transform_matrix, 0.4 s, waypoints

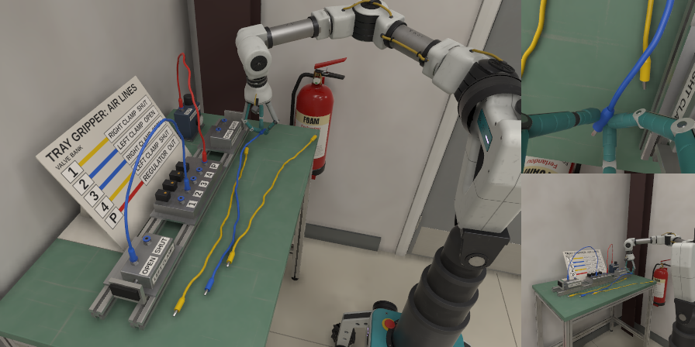R 615 -308 67, 0 -27 -96, 94 -32 9, 5, tips 0 -16 198, 3 4 196, -4 4 198. Camera 330 738 740, 21 -76 -62, -96 -27 1
matrix: 0.333 0.943 -0.002 0.615 0.909 -0.322 -0.265 -0.308 -0.251 0.086 -0.964 0.067; gripper: 0.005; thumb: 0.000 -0.016 0.198; index: 0.003 0.004 0.196; middle: -0.004 0.004 0.198

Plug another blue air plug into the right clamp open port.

matrix: 0.795 0.593 0.130 0.636 0.606 -0.768 -0.205 -0.271 -0.022 0.242 -0.970 0.137; gripper: 0.016; thumb: 0.000 0.005 0.191; index: -0.014 -0.008 0.187; middle: 0.018 -0.011 0.186
